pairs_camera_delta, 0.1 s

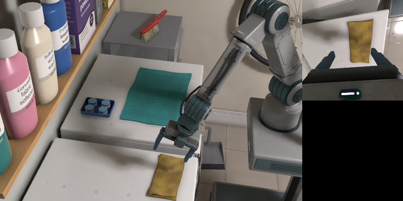R 70 178 1326, -33 70 64, 92 38 6, 104. Camera 1080, 2 -78 -62

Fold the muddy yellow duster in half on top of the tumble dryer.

position x=+1 y=-4 z=-3 rotation rx=-0.4 ry=+1.0 rz=-1.2
